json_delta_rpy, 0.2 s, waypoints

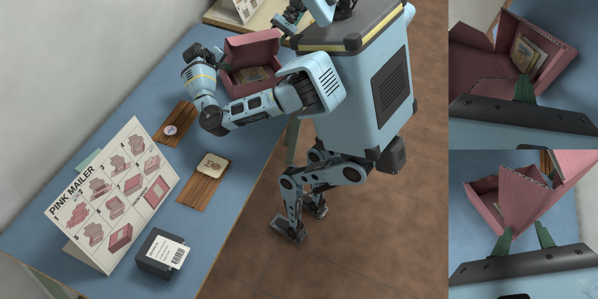R 449 -113 935, 15 70 -69, 69 43 58, 48. L 499 113 918, -20 -74 -64, 17 62 -77, 0. Base. Camera -399 1171 2041, 42 -48 -77, -75 -66 0

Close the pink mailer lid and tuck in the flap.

{"right": {"position": {"x": -0.3, "y": 0.0, "z": -0.8}, "rotation": {"roll": -0.5, "pitch": 0.5, "yaw": -0.5}}, "left": {"position": {"x": 1.0, "y": 0.8, "z": -1.0}}, "base": {"forward": 0.3, "left": 0.0, "turn_left": 0.0}}
